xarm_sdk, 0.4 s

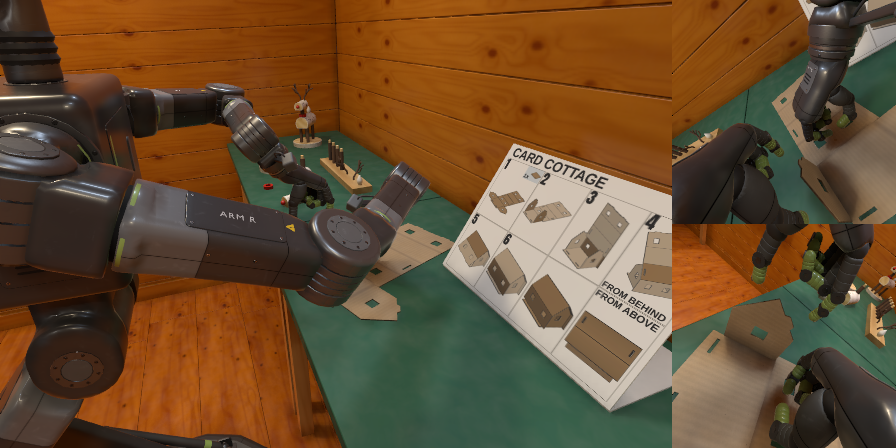R 479 92 35, -10 -4 -99, -23 97 -1, 3, tips 18 34 106, 18 61 108, 6 43 73, -10 40 65, -22 39 59. L 394 162 117, 0 0 -100, -97 -26 0, 48, tips 15 -3 124, 15 -90 125, 7 -44 74, -10 -41 65, -21 -40 59. Base. Camera 197 -636 503, 27 86 -44, 95 -32 -4
right.set_servo_cartesian([479.0, 92.1, 34.6, -179.3, -6.0, -166.8])
right.set_gripper_position(28)
right.move_thumb(17.5, 33.7, 106.3)
right.move_index(18.2, 60.8, 107.8)
right.move_middle(6.3, 42.9, 73.3)
right.move_ring(-9.9, 40.5, 64.9)
right.move_little(-21.6, 38.8, 58.5)
left.set_servo_cartesian([394.4, 161.8, 117.2, 179.8, -0.2, -75.1])
left.set_gripper_position(429)
left.move_thumb(14.8, -3.4, 124.2)
left.move_index(14.9, -90.0, 125.3)
left.move_middle(6.6, -43.8, 73.9)
left.move_ring(-10.0, -40.6, 65.4)
left.move_little(-21.2, -39.5, 59.1)
base.move(0.0, 0.0, 0.0)

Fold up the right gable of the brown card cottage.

right.set_servo_cartesian([477.9, 53.0, 36.0, -179.5, -5.5, -184.3])
right.set_gripper_position(141)
right.move_thumb(17.3, 25.3, 106.7)
right.move_index(17.3, 68.7, 107.6)
right.move_middle(6.3, 43.9, 74.6)
right.move_ring(-9.9, 40.4, 66.5)
right.move_little(-21.5, 38.8, 59.8)
left.set_servo_cartesian([412.7, 145.2, 129.1, 179.1, -1.3, -92.1])
left.set_gripper_position(430)
left.move_thumb(14.5, -3.7, 124.8)
left.move_index(14.8, -90.2, 125.3)
left.move_middle(6.6, -43.8, 74.0)
left.move_ring(-10.0, -40.3, 65.3)
left.move_little(-21.3, -38.7, 59.8)
base.move(-0.1, -0.1, 0.0)
